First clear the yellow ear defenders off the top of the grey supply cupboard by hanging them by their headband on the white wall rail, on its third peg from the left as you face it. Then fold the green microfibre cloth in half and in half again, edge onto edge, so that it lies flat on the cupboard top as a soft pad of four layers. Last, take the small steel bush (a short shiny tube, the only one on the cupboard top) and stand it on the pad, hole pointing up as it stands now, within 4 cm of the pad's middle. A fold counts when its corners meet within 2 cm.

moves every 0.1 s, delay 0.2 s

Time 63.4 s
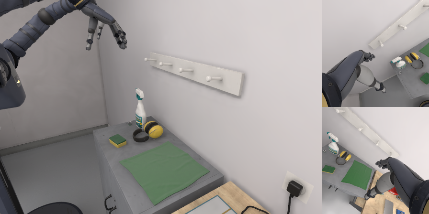C523 R451515423500600500586500551096t515488623i521606624m504606625r487607622l472604602e385498352 L425512535500600500414500449096t515512623i521394624m504394625r487393622l472396602e332485554

hold
R500501500 L500502500
R500506500e500506500 L500506500e500506500
R500512500e500512500 L500512500e500512500
R500517500e500518500 L500517500e500518500
R500521500e500521499 L500522500e500521501
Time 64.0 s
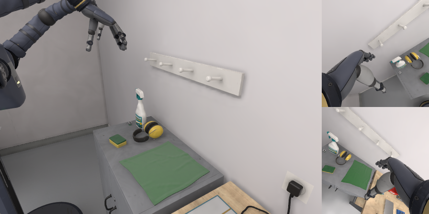C523 R451517423500600500586500551096t515488623i521606624m504606625r487607622l472604602e385499352 L425514535500600500414500449096t515512623i521394624m504394625r487393622l472396602e332486554

R500525500e500524499 L500526500e499523502
R500525500e500523499 L500524500e499522501
R499522500e500522500 L499521501e500521500
R499522500e500522500 L499522501e500522501
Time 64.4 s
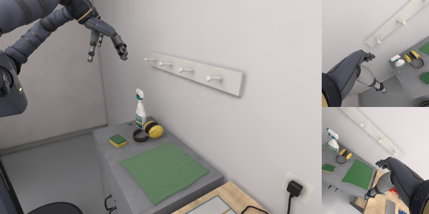C523 R451526423500600500586500551096t515488623i521606624m504606625r487607622l472604602e385508352 L425524535500600500414500449096t515512623i521394624m504394625r487393622l472396602e332494555

R499522501e500522500 L499522500e500522501
R500520501e500521500 L500520500e500521500
R500520500e500520500 L500520500e500520500
R500520500e500520500 L500520500e500520500
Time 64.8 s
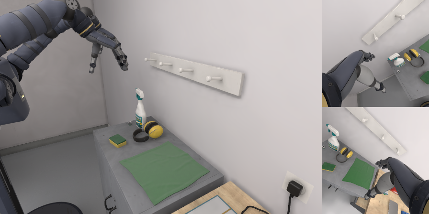C523 R451536423500600500586500551096t515488623i521606624m504606625r487607622l472604602e385517352 L425533535500600500414500449096t515512623i521394624m504394625r487393622l472396602e332504555

R500520500e500520500 L500520500e500520500
R500520500e500520500 L500520500e500520500
R500518500e500519500 L499519500e500520499
R500519500e500520500 L499519500e500520500
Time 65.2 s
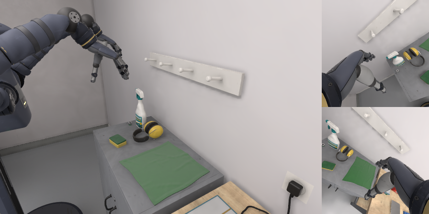C523 R451545423500600500586500551096t515488623i521606624m504606625r487607622l472604602e385526352 L425542535500600500414500449096t515512623i521394624m504394625r487393622l472396602e332512555

R499520500e500520500 L500519500e500520500
R499520500e500520500 L500520501e500520500
R500519500e500520500 L500520500e500520499
R500518500e500519501 L500518500e500520499
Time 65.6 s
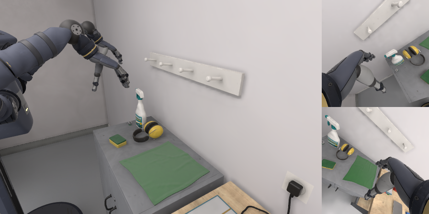C523 R451553423500600500586500551096t515488623i521606624m504606625r487607622l472604602e385534352 L425550535500600500414500449096t515512623i521394624m504394625r487393622l472396602e332521555

R500515500e499517502 L500515500e500519498
R500510500e499512502 L499510500e500514498
hold
R499500500
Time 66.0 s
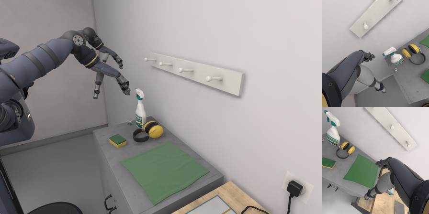C523 R451560423500600500586500551096t515488623i521606624m504606625r487607622l472604602e385542352 L425558535500600500414500449096t515512623i521394624m504394625r487393622l472396602e332529555

L500500500
hold
hold
hold
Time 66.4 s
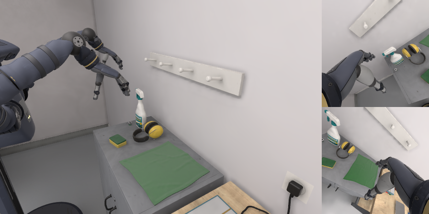C523 R451560423500600500586500551096t515488623i521606624m504606625r487607622l472604602e385544352 L425558535500600500414500449096t515512623i521394624m504394625r487393622l472396602e332531554

R500501499
R501502496501500500500
R503503493502501500500
R505504489503501501500e497507494
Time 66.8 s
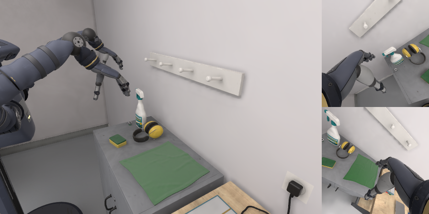C523 R451561423500600500586500551096t515488623i521606624m504606625r487607622l472604602e385544352 L425558535500600500414500449096t515512623i521394624m504394625r487393622l472396602e332531554

R506506485503501501500e495508492
R507509482504501501500e495512490
R508512481505502501500e496516489
R509514480506502501500e497520488
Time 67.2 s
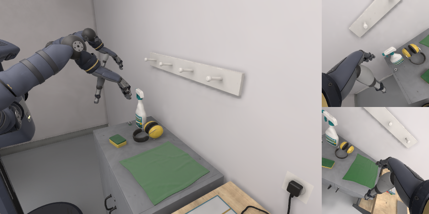C523 R453563418499600505587499550096t515488623i521606624m504606625r487607622l472604602e384547350 L425558535500600500414500449096t515512623i521394624m504394625r487393622l472396602e332531554

R511517480507501502500e498523488
R512522481508500502500e499525489
R512525484508499502500e500527490
R512528489508498502500e502529492
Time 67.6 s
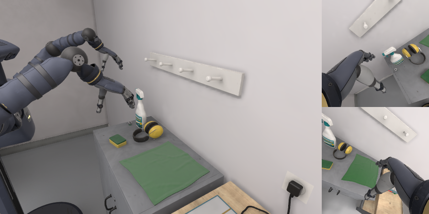C523 R458569410497599514588496548096t515488623i521606624m504606625r487607622l472604602e383555345 L425558535500600500414500449096t515512623i521394624m504394625r487393622l472396602e332531554

R512531494508497502500e506531495
R512533501508495502500e509532498
R512534508508494502500e512532501
R512535516508493502500e515532504
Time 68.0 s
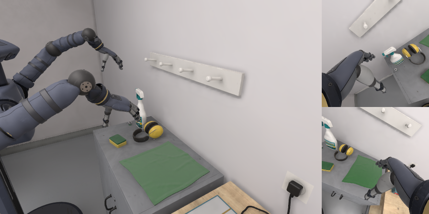C523 R463582406493596527586492550096t515488623i521606624m504606625r487607622l472604602e384568341 L425558535500600500414500449096t515512623i521394624m504394625r487393622l472396602e332531554

R511534525508491501500e518531509
R510532534507490500500e521528513 Le499500500
R509530541506489499500e523525516
R507524548505487498500e525520520
